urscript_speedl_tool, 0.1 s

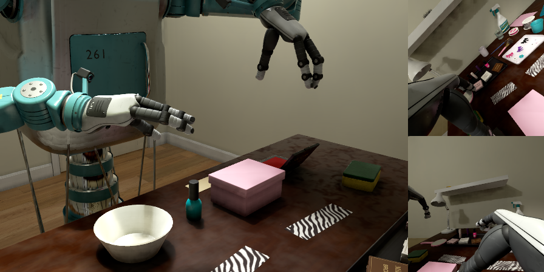R -57 190 626, 82 49 31, 53 -42 -74, 96, tips 15 -12 123, 21 106 124, 4 106 125. L 160 125 764, 0 100 0, -71 0 70, 96, tips 15 12 123, 21 -106 124, 4 -106 125. Camera 367, 0 31 95, 100 -1 0

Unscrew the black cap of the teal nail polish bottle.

speedl(in_tool([-0.069, -0.034, -0.005, 0.04, 0.26, 0.99]), a=5) # right
rq_move(0) # right
set_thumb([0.000, 0.000, 0.000]) # right
set_index([0.000, 0.000, 0.000]) # right
set_middle([0.000, 0.000, 0.000]) # right
speedl(in_tool([0.000, 0.000, 0.000, 0.00, 0.00, 0.00]), a=5) # left
rq_move(0) # left
set_thumb([0.000, 0.000, 0.000]) # left
set_index([0.000, 0.000, 0.000]) # left
set_middle([0.000, 0.000, 0.000]) # left
